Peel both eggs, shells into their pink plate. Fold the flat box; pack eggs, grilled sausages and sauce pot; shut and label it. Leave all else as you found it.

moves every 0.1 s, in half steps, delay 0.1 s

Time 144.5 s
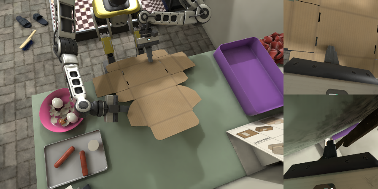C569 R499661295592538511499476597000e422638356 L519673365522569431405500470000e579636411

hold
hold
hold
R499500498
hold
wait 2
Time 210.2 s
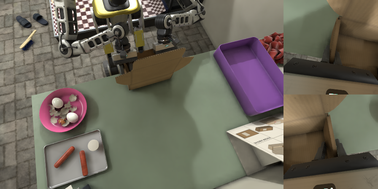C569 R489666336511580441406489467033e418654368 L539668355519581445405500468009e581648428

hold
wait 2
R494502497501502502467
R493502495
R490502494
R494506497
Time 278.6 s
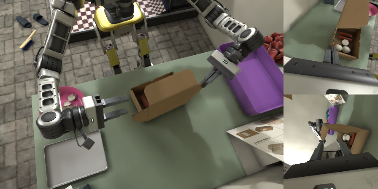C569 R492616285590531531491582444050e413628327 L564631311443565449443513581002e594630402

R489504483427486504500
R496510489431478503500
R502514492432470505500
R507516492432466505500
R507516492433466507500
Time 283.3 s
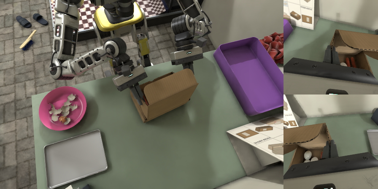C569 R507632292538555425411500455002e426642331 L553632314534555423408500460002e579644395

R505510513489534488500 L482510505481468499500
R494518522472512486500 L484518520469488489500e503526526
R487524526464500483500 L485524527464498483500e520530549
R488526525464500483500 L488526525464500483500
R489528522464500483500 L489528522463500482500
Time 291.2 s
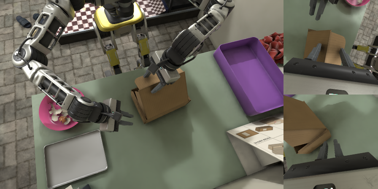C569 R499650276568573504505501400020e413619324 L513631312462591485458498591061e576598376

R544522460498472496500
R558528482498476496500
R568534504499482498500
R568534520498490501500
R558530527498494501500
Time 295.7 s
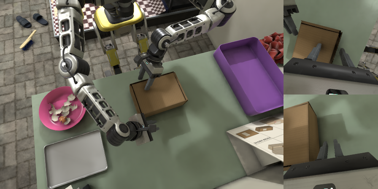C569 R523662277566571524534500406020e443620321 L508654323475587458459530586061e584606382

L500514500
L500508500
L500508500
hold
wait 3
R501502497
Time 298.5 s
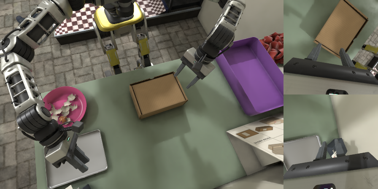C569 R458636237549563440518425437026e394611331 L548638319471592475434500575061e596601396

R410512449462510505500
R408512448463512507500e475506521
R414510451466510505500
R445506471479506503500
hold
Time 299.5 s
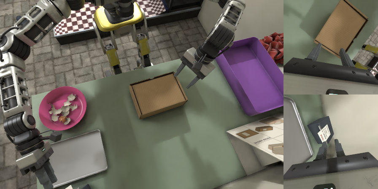C569 R434639224540540417518408464026e387614337 L548638319471592475434500575061e596601396

R502530499484500491500
R502536499480500488500
R506536499478498489500e508554511
R506534494479498491500e523582513
R501532490482500492500
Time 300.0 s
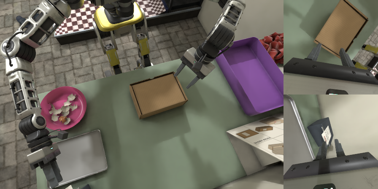C569 R435647223544522413509402480026e389626339 L548638319471592475434500575061e596601396

R500528488483500493500
R500526488485502493500
R505520479
R512510468
R517500464
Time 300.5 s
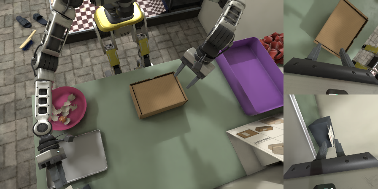C569 R436653219544511411504401490026e401643341 L547638319471593475434500575061e596601396

R517502468498500501500
R510502481
hold
hold
hold
R499500498500500500474
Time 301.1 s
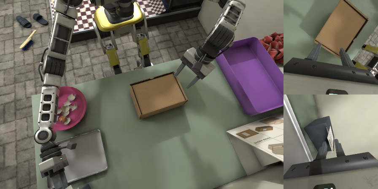C569 R439654214544510411505401491026e410642335 L547638319471593475434500575061e596601396

hold
R500498500
hold
hold
hold
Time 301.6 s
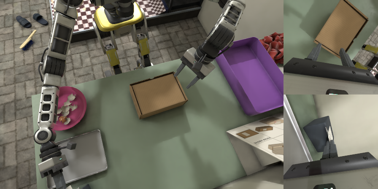C569 R439653214544510411505401491000e411642335 L548638319471592475434500575061e596601396

R498500501
R498498501
R500492500
R500482500
R499468503
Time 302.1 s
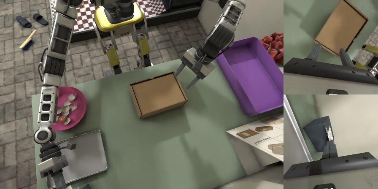C569 R439653214544510411505401491000e409641335 L548638319471593475434500575061e596601396

R492452511
R489444517
R493462515
hold
hold
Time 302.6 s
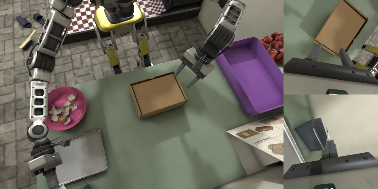C569 R437642217543510411505401491000e400637337 L547638319471592475434500575061e596601396

hold
hold
hold
R500498500e513514502
Re523526504
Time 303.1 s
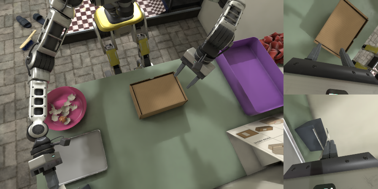C569 R437642217544510411505401491000e401638337 L548638319471593475434500575061e596601396

Re529528503
Re530526502
Re533526502
Re537526500
Re540522499
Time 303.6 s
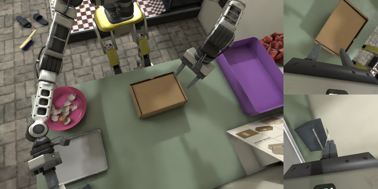C569 R437642217544510411505401491000e409645337 L547638319471593475434500575061e596601396

Re542520498
R503500501503502501500e540516499 L500500500500498500460
R510496510514506504500e524514503 L500500500500498500460
R518486520524512510500e507508505 L500500500500500500460
R519484526530516513500e504502500
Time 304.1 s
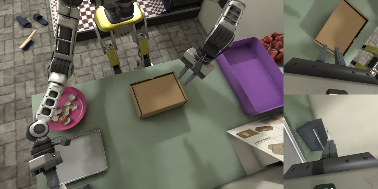C569 R438642218542515411506401486000e417648338 L547638319471593475434500575021e596600396

R526484536533516514500
R540484553532514512500
R554484569526510511500
R561488578520504507500
R565492581516498505500e519522515
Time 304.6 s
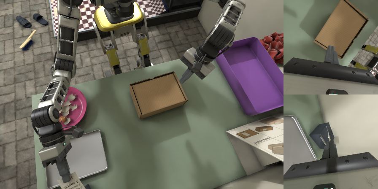C569 R448637230528542414513409460000e419650338 L548638319471593475434500575000e596601396

R565492581514496504500e522520511
R566492580512496505500e522516511
R566494583e524518514
R568498583e525524521
R568502583e528528526
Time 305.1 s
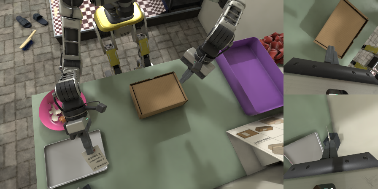C569 R466635253527552419517415450000e426657343 L547638319471593475434500575000e596601396

R567502582497500499500e530526529
R565502581496500497500e530526534
R562502580495500498500e532526533
R562502580495500498500
R565502581495502498500
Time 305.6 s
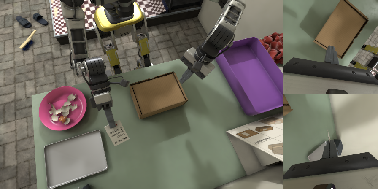C569 R483635275527549417515413453000e434664352 L547638319471593475434500575000e596601396

R564500579495502498500
R565502578495502498500
R566504575492502498500
R569506572489504497500e547518549
R570508569486506496500e547518556
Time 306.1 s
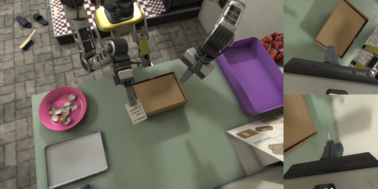C569 R500636295526543413512410459000e445668361 L548638319471593475434500575000e596601396

R572510570484508495500 L494504489
R571510568481508494500 L480512468
R566514562482508496500 L469518451
R558522555485508497500 L466520446
R545530544489506497500 L473516455
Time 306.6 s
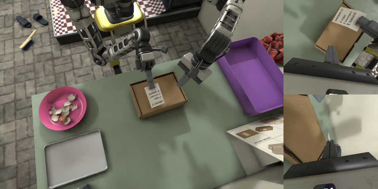C569 R517638311521530407507404471000e453670371 L544640314471593475434500575000e592601390

R525538525 L485508476
R508534507497500499500
R500518500
R500506500
hold
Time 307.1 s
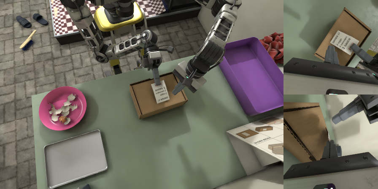C569 R524645317519524405504403477000e453672375 L540642308471593475434500575000e587602385

hold
R499508498 L473508492e488496486
R498516496 L446518484e471498472
R496518497 L437526480
R500514500 L447526483
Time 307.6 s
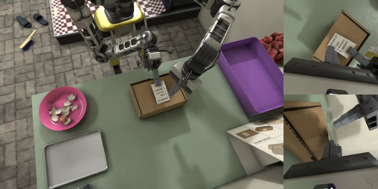C569 R524647317519524405505403476000e452672375 L535644306471593475434500575000e585602383

L466528489
R500502500 L481528494
L492524498
L498518501
L500516500
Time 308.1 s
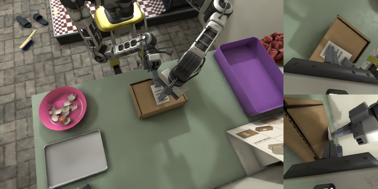C569 R523649317519524405505403476000e451673376 L526651304471593475434500575000e579605379

L502514499
R500500500
hold
hold
R500500500500500500514 L502510499
R500500500500500500512 L502512499
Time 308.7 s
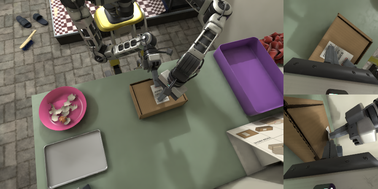C569 R523649317519524405505403476000e451673376 L526653304471592475434500575000e579606379

hold
R499500503
R496500518
R492496536e493502499
R493496545e492498490
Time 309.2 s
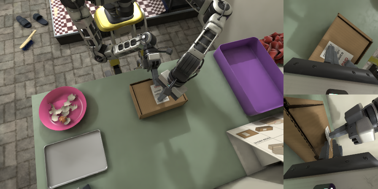C569 R523649320519524405505403477012e450673376 L526653304471592475434500575000e580606379

R487494539502498499500e490500494 L500508500
R466482512507494496500e474508507 L499496503
R440470482512488493500e458508502 L498482508
R427464467516488491500 L490480528
R424464464516490491500 L484494545
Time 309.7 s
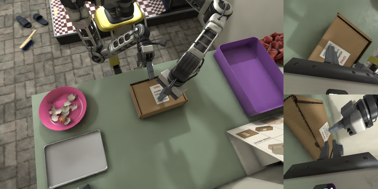C569 R515645324524528407503404472012e445674376 L526652304471593475434500575000e580606379

R423470460519500497500 L487512534
R422476454524506503500 L495520512
R426484452534498504500 L500522500
R429490454542486502500e508480443 L500516500
R437492459538472495500e492480447 L500514500
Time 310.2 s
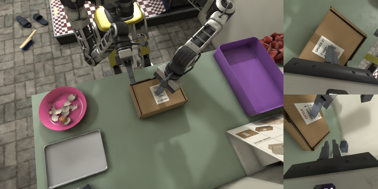C569 R493637312529550418503414449012e441671366 L524653311471592475434500575000e583607382

R440490462531462485500e483488468 L500510500502500499500
R437490464516462475500e466500496 L497496504
R432488460502470470500e435506510 L497480511e503480501
R426484456494486472500e433506516 L489478529
R426482456491500480500e458502514 L485492543
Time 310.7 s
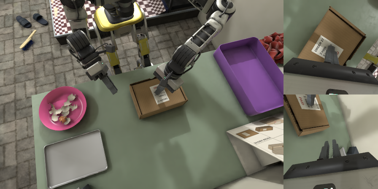C569 R478635303557555439507423437012e433670363 L523652312472593475434500575000e584605382

R452490471494506489500 L489512534
L498520513
L499522503
R502500499 L500520500
L499514498
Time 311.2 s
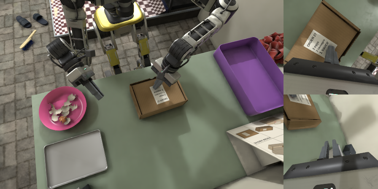C569 R467633297562547437499420440012e427671365 L521653318472592475434500575000e586606384

R501502497500500500500
hold
hold
hold
L500496500
L500474500
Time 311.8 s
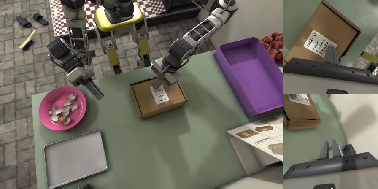C569 R467633297562547437499420440012e427671365 L521653318472592475434500575000e586606384

L509448504
L516438509
L514460508
L504486503
hold
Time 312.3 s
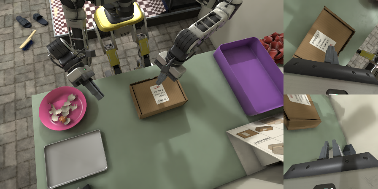C569 R467633297562547437499420440012e427671365 L524643319472593475434500575000e588601386

hold
R500496500500500500540 L532480517500500500540
R500490500500500500540 L565460535500498500540
R501486502500500500540 L580452547498494501540e555480568
R501488502500500500536e502496487 L580460550498490501540e551482572
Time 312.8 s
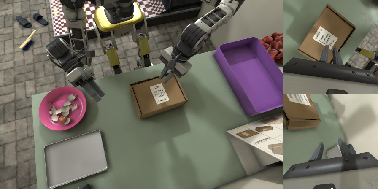C569 R467632297562547437499420440052e427670364 L530639323472593475433500575030e592600390

R500490500 L578470551496482502540e549488581
R500490500 L578480555496474505519
L579482557494470506500
L582484558493470504500
L581486556493470504500
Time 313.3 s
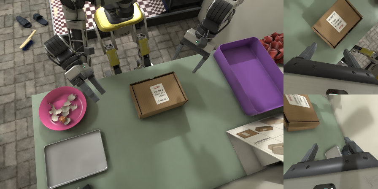C569 R467629297562547437499420440088e428669360 L554631338475590464419501559088e607598418

L581486556494472506500
L581484556494472506500
L574486553495472503500e504500596
L546490534496482502500e499492560
R500500500 Le499494523
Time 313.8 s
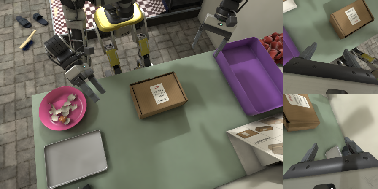C569 R468629297562547437499420440088e428669361 L573627351482587454407501538088e610599440

hold
hold
L500500500
hold
hold
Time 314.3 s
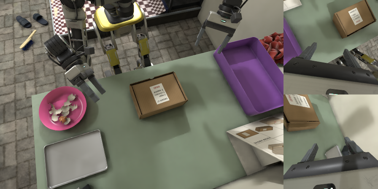C569 R468629297562547437499420440088e428669361 L575627353482586453406500535088e610599443

hold
hold
hold
hold
hold
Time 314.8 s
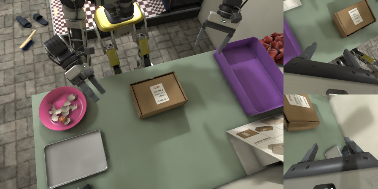C569 R468629297562547437499420440088e428669361 L575627353483587453406500535088e610599443

done
